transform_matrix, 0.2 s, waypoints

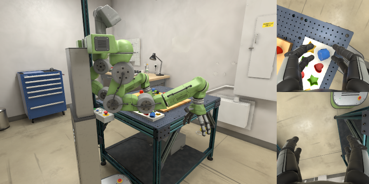R 451 -365 89, 0 0 -100, 0 100 0, 126, tips 18 -74 147, 18 74 147, -18 74 147, -18 -74 147. L 406 1 89, 28 -22 -93, -81 -58 -11, 50, tips 18 33 146, 18 -32 147, -18 -33 147, -18 33 147. Base. Camera -224 -949 523, 45 86 -25, 89 -46 -1
right matrix: -1.000 0.000 -0.002 0.451 0.000 1.000 0.001 -0.365 0.002 0.001 -1.000 0.089; gripper: 0.126; thumb: 0.018 -0.074 0.147; index: 0.018 0.074 0.147; middle: -0.018 0.074 0.147; ring: -0.018 -0.074 0.147
left matrix: 0.515 -0.809 0.283 0.406 -0.787 -0.577 -0.220 0.001 0.341 -0.109 -0.934 0.089; gripper: 0.050; thumb: 0.018 0.033 0.146; index: 0.018 -0.032 0.147; middle: -0.018 -0.033 0.147; ring: -0.018 0.033 0.147
base: 0.000 0.000 0.000

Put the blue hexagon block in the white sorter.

right matrix: -1.000 0.000 -0.001 0.451 0.000 1.000 0.000 -0.365 0.001 0.000 -1.000 0.089
left matrix: 0.503 -0.820 0.274 0.407 -0.797 -0.562 -0.220 0.000 0.334 -0.107 -0.936 0.094; thumb: 0.018 0.034 0.146; index: 0.018 -0.033 0.147
